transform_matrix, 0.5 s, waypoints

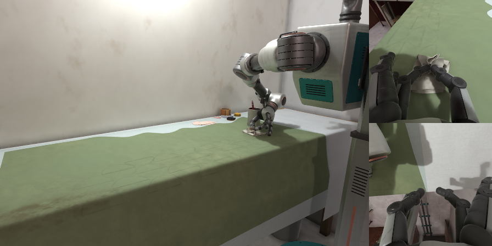R 337 -279 196, 0 0 -100, 0 -100 0, 23, tips 0 -21 145, 23 101 131, 0 19 147, -23 103 129. L 408 41 31, -14 84 -52, 99 12 -8, 0, tips 0 9 145, 23 -78 145, 0 -8 147, -23 -78 145. Base. Camera -470 1015 382, 82 -52 -25, -53 -85 1
right matrix: 1.000 -0.002 -0.002 0.337 -0.002 -1.000 -0.002 -0.279 -0.002 0.002 -1.000 0.196; gripper: 0.023; thumb: 0.000 -0.021 0.145; index: 0.023 0.101 0.131; middle: 0.000 0.019 0.147; ring: -0.023 0.103 0.129
left matrix: 0.006 0.990 -0.144 0.408 0.527 0.119 0.841 0.041 0.850 -0.081 -0.521 0.031; gripper: 0.000; thumb: 0.000 0.009 0.145; index: 0.023 -0.078 0.145; middle: 0.000 -0.008 0.147; ring: -0.023 -0.078 0.145
base: 0.000 0.000 0.000

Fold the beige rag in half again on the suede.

right index: 0.023 0.103 0.129; middle: 0.000 0.020 0.147; ring: -0.023 0.102 0.129
left matrix: 0.004 0.990 -0.144 0.408 0.529 0.120 0.840 0.034 0.849 -0.080 -0.523 0.035; thumb: 0.000 -0.005 0.138; middle: 0.000 0.015 0.136
